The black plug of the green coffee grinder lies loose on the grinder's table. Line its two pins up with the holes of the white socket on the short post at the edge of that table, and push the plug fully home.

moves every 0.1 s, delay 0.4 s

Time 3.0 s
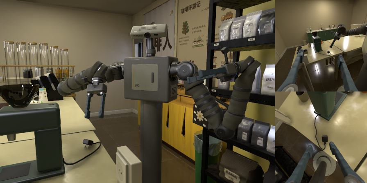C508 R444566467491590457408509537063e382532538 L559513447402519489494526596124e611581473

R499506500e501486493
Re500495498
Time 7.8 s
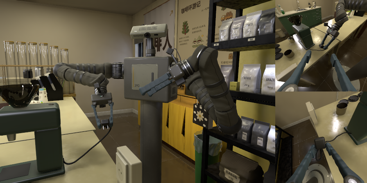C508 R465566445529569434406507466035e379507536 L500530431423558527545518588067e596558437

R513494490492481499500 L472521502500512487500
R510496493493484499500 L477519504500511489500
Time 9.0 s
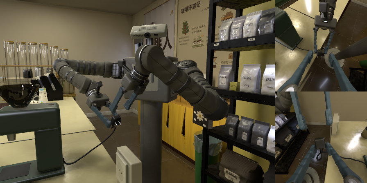C508 R474563438558557442430500429035e380499533 L480544433455578544571500571060e574542423

L487522513
L487522513500500501500
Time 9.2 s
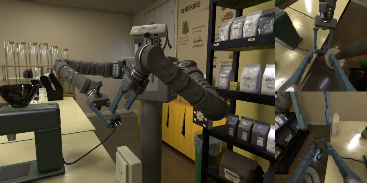C508 R474563438558557442430500429035e380499533 L479545433455578544570500571060e574542424

L488519511
L491515508
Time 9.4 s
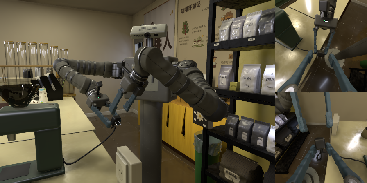C508 R474563438558557442430500429035e380499533 L477548435456578545571500571052e573544425

L493510507
L497506504
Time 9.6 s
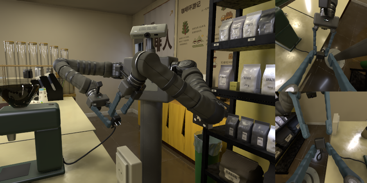C508 R474563438558557442430500429035e380499533 L476551437455578544571500571052e572547426

hold
L500501500
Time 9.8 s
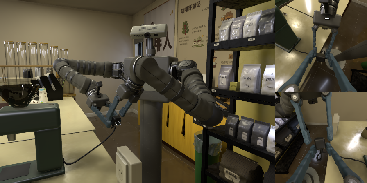C508 R474563438558557442430500429035e380499533 L474554438455577544571500571052e571549427

L500500500500500500460
L500500500500500500460
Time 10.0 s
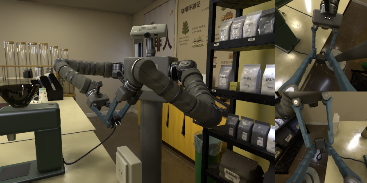C508 R474563438558557442430500429035e380499533 L473556439455577545571500571052e570550427

L500500500500500500460
hold
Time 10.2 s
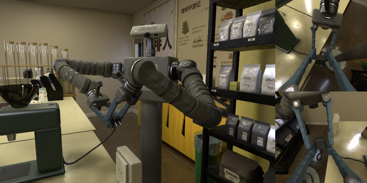C508 R474563438558557442430500429035e380499533 L473556439455577544571500571052e571550428

hold
L500500499500500500461
L500500500
hold
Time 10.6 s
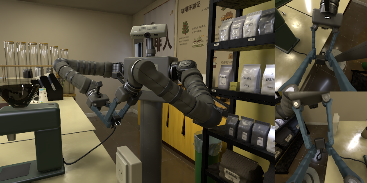C508 R474563438558557442430500429035e380499533 L473556439455577544571500571049e571550428

hold
hold
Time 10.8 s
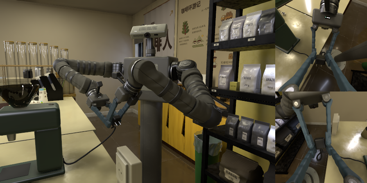C508 R474563438558557442430500429035e380499533 L473556439455577544570500571035e570550427

hold
hold
R500500500500500500525
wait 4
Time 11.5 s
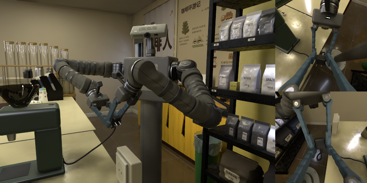C508 R474563438558557442430500429035e380499533 L473556439455577545571500571035e570550427

hold
R497500504
